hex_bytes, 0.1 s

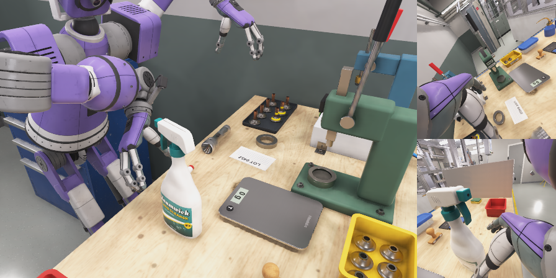R -115 422 554, 55 78 -31, -53 4 -84, 96, tips 15 -12 123, 21 106 124, 4 106 125, -13 107 122. L 79 242 862, 0 100 0, -86 0 51, 96, tips 15 12 123, 21 -106 124, 4 -106 125, -13 -107 122. Camera 555, 0 52 85, 100 0 0

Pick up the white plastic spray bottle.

81980E84C80D8067C1000800800800800800800800800800800800800801800800800800800000800800800800800800800800800800800800
